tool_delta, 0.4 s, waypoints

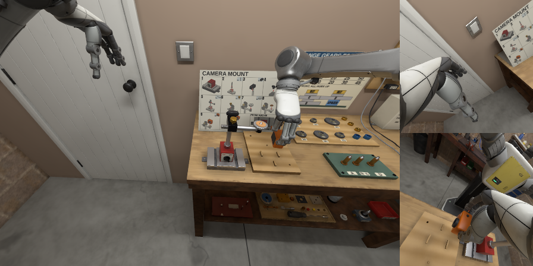R 275 334 388, -1 100 1, -22 0 -98, 51, tips 13 17 134, 26 83 136, 7 84 135, -11 47 60. L -262 132 460, 0 100 0, -5 0 -100, 104, tips 9 10 133, 25 -112 135, 7 -113 135, -11 -113 131. Base. Camera 485, 0 64 77, 100 0 0

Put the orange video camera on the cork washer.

R496498457499501406485t501521496i499489499m499490498r500500500 L499501500500500500500 B500500500
